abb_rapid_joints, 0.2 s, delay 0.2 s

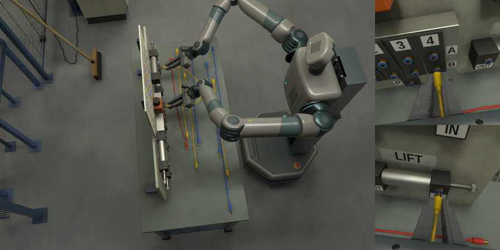R joints 104 52 -121 109 -145 50 -93, 768 -326 984, 79 -1 -62, -1 -100 0, 14. L joints 101 3 -115 88 -131 67 -78, 779 -71 979, 76 0 -65, 0 -100 0, 14. Torso joints 696. Base. Camera 712 776 2715, -1 -38 -93, -99 12 -4
T_ROB_R: MoveAbsJ [104.4,51.9,-120.8,109.3,-145.5,50.1,-93.2], vmax, fine, tool0;
T_ROB_R: g_MoveTo 14.4;
T_ROB_L: MoveAbsJ [101.0,2.9,-115.2,88.1,-131.2,67.5,-77.5], vmax, fine, tool0;
T_ROB_L: g_MoveTo 14.4;
Set_torso [695.8];
Set_base [0.0,0.0,0.0];

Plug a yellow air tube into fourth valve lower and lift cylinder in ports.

T_ROB_R: MoveAbsJ [103.9,51.3,-120.5,107.5,-145.9,48.7,-93.6], vmax, fine, tool0;
T_ROB_R: g_MoveTo 0.0;
T_ROB_L: MoveAbsJ [100.9,3.0,-115.2,87.9,-131.3,67.2,-77.7], vmax, fine, tool0;
T_ROB_L: g_MoveTo 0.0;
Set_base [-0.1,0.0,0.0];
